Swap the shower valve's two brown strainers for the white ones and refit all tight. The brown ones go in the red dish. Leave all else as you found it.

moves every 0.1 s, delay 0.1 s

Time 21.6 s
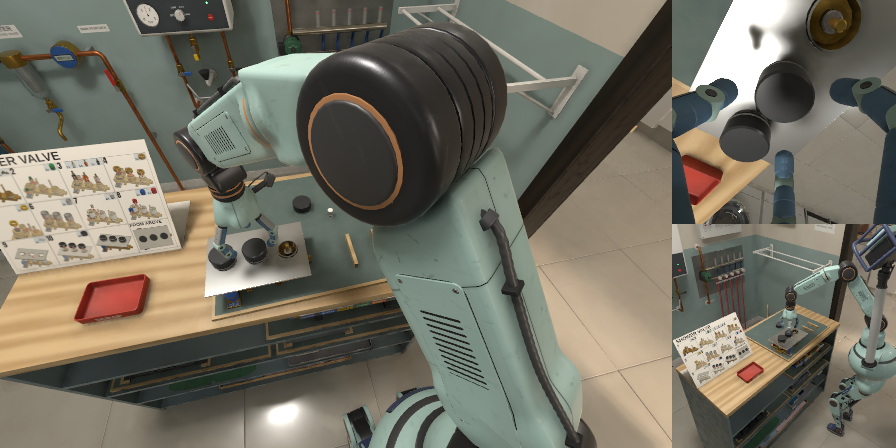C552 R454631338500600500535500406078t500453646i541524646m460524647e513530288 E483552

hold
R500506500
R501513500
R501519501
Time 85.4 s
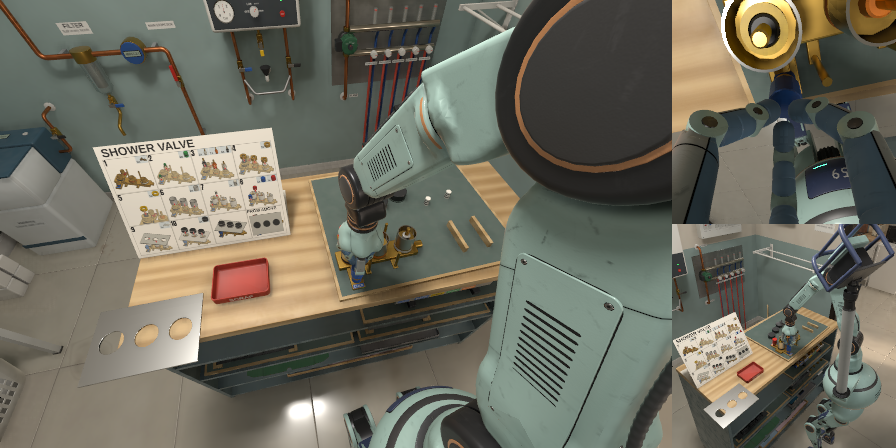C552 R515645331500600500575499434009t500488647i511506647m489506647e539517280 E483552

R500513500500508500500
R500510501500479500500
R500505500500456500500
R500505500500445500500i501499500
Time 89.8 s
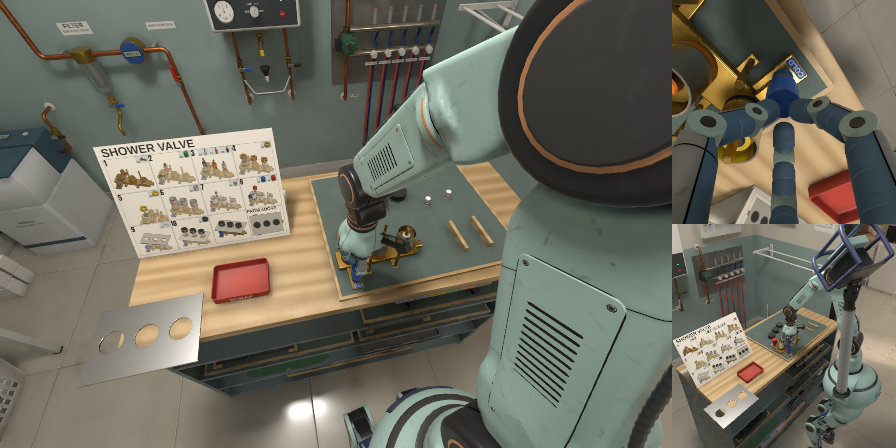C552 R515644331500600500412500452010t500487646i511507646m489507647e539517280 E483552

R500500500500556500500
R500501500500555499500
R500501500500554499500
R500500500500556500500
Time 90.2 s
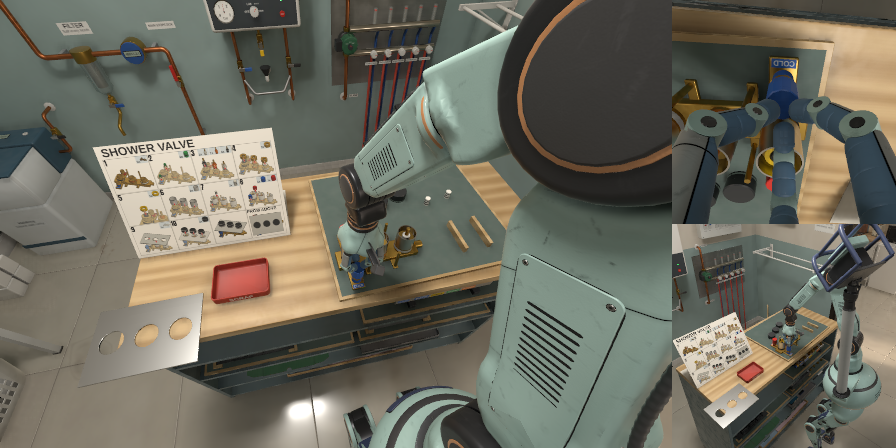C552 R515644331501600499405501532010t500488646i511507646m489507647e539517280 E483552

R500500500500556500500
R500500500500555499500
R500500500500556499500
R500500500500555500500
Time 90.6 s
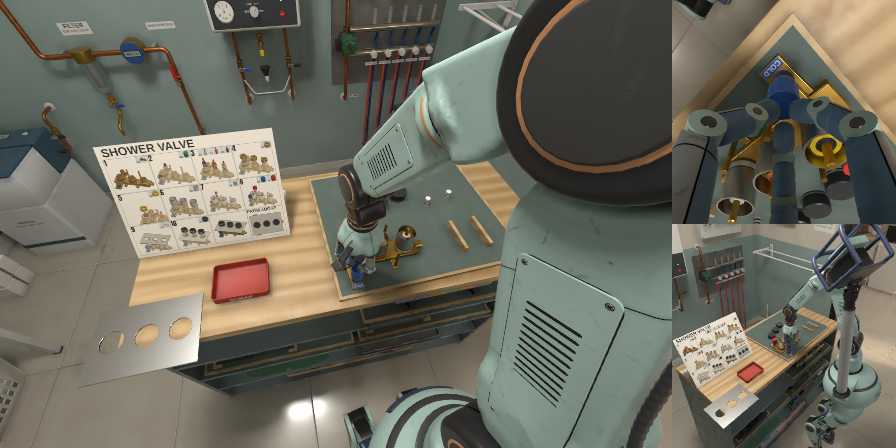C552 R515644331501600499461501592010t500488646i511507646m489507647e539517280 E483552

R500500500501555500500
R500500500501556499500
R500500499500556499500
R500500500500555500500
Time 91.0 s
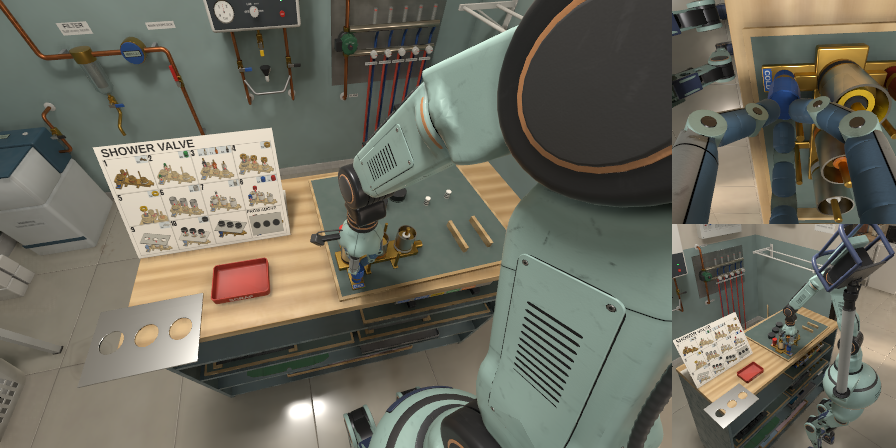C552 R515644331501600500541500591010t500488646i511507646m489507647e539517280 E483552

R500500500500556500500
R500500500500556500500
R500500500501555499500
R500500500501556499500
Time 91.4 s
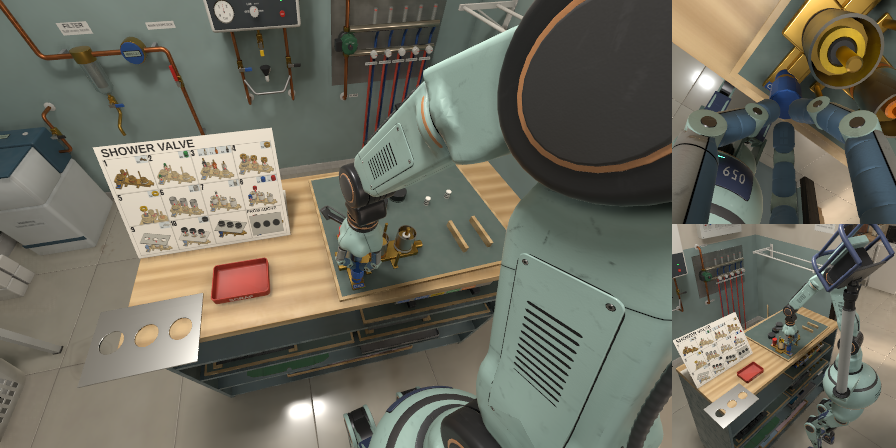C552 R515644331500600499595500531010t500488646i511507646m489507647e539517280 E483552

R500500500500556500500
R500500500500555500500
R500501500500555499500
R500502500500551499500
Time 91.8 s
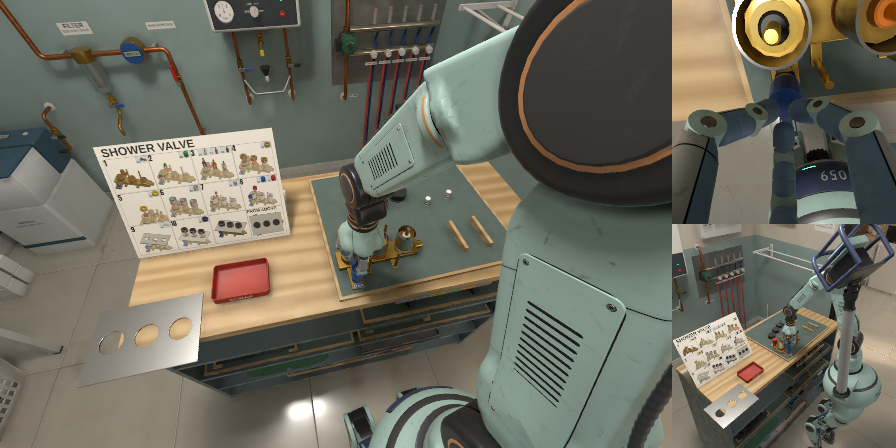C552 R515644331500600499587500451010t500488646i511507646m489507647e539517280 E483552

R500508500500533500500
R500513500500508500500
R500510500500479500500
R500505499500456500500
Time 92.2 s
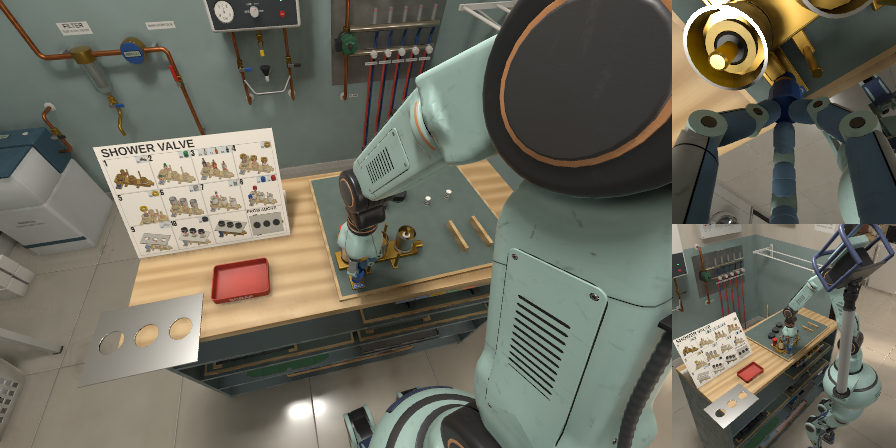C552 R515647331500600499566499425009t500488646i511507646m489506646e538518282 E483552

R500504499500446500500
R500504500500443500500t500499501i500499501
R500504500500442501500m501500501
R500504500499444501500
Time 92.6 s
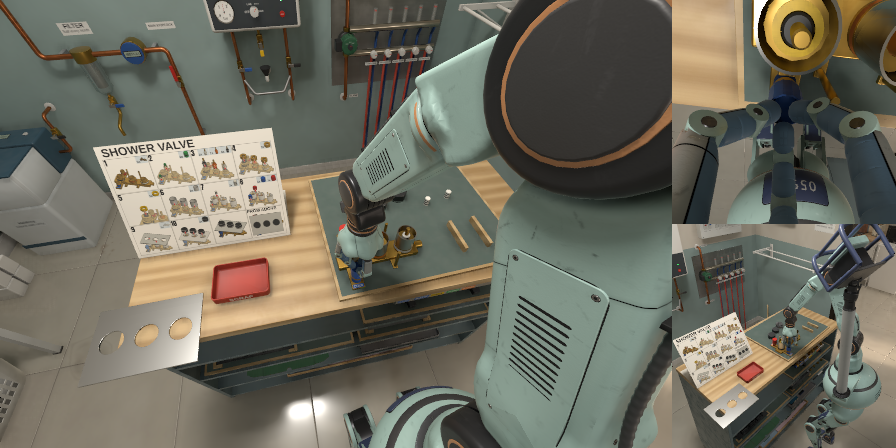C552 R515647331500600500600500493009t500488646i510507646m488506646e538518282 E483552

R499505500499443500500t500498501i501498501
R499505500500443500500
R499505500500443501500
R499505500499443501500
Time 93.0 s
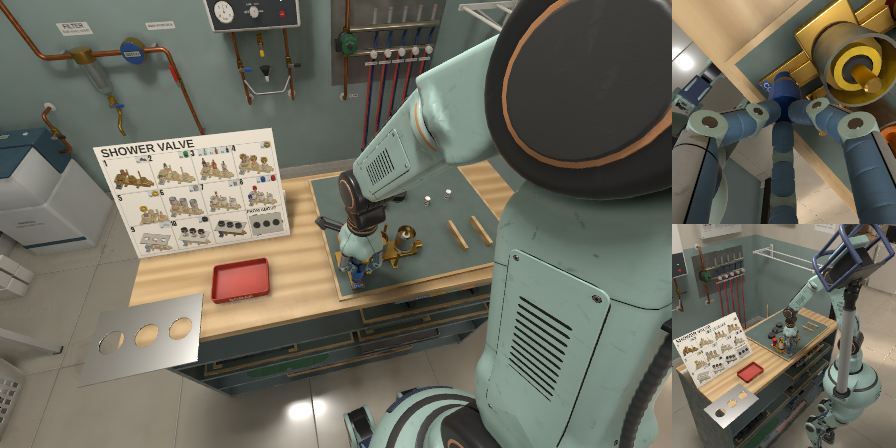C552 R515647331501600500572500569008t500488646i510507647m489506647e538518282 E483552

R498505500499443500500t500498501i502498501m502501500
R498505500499444500500
R498505500499443501500m502502500
R499505500499443501500i503498501
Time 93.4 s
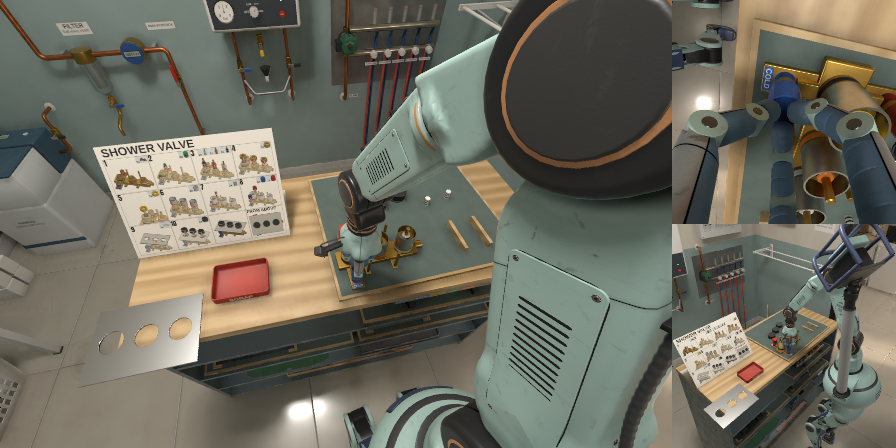C552 R515647332501600500498500600008t500488647i509506646m488505647e538518282 E483552

R499505499499443501500
R499505499499443501500t500498501i504499501m502503501
R499505500500442501500
R499505500500443500500i505500501
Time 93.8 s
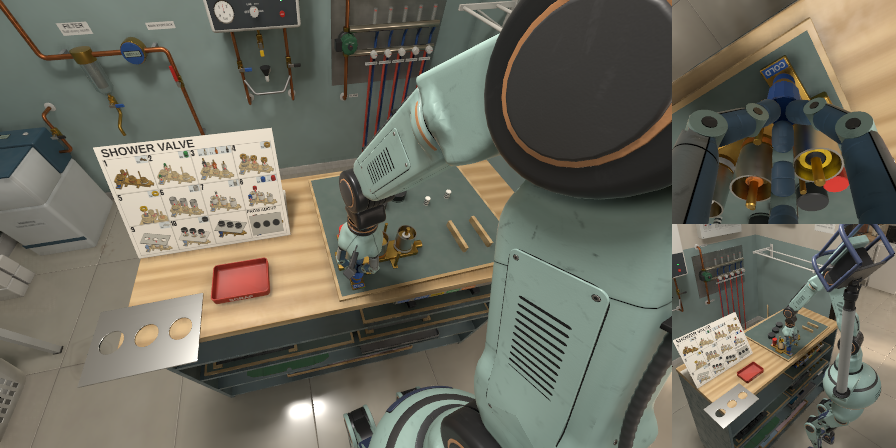C552 R515647332500600500418500557007t500488646i510505646m490505646e538518282 E483552

R499505499500443500500t500498501m501504501
R499505499499444501500
R499505500499443501500i503501501
R499505500499443500500i503502501m500505501
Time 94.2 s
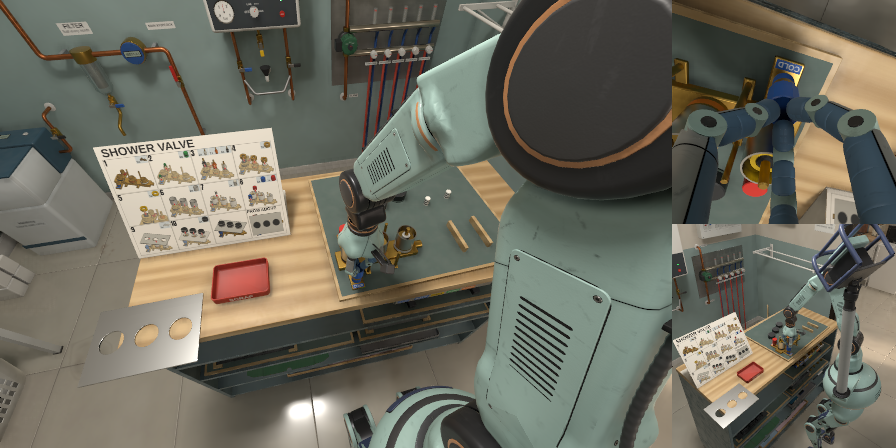C552 R515647331500600500401500489008t500488646i512505646m490505646e538518282 E483552

R499505499500442500500
R499505499499442501500i502502501m499504501
R499505499499443501500i501503502
R499505500499443501500m497503502
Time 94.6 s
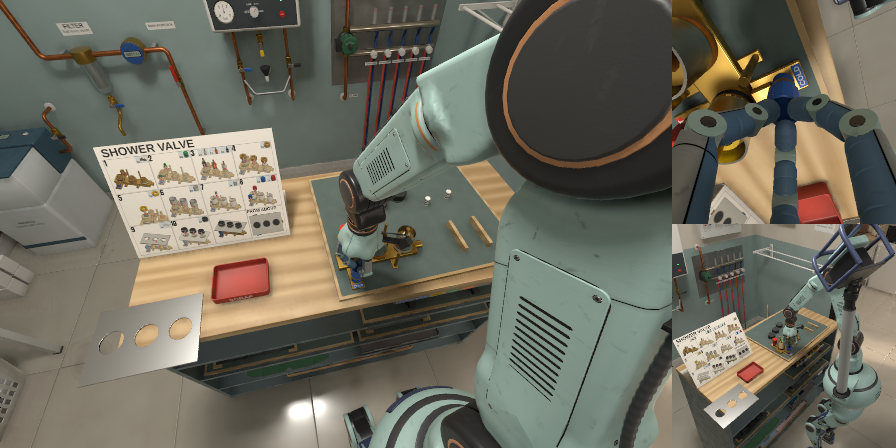C552 R515647332500600500451500413008t500488646i512505646m491507646e538518282 E483552

R498505499499444500500
R498505499500447500500i501503502
R498505499500466501500m496503502
Rt500497502i501503502
